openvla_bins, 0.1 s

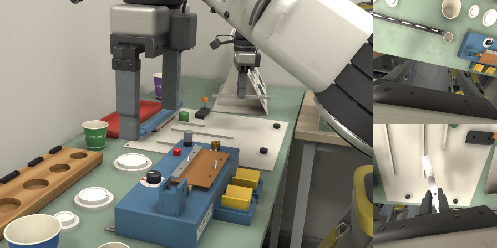R 158 -92 1253, -4 95 32, 1 -32 95, 15. L -40 -13 499, -4 95 32, 31 -29 90, 110. Base. Camera 1261, 4 -95 -32

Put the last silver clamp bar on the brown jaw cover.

125 132 117 129 116 124 1 128 128 128 128 128 128 255 128 128 128
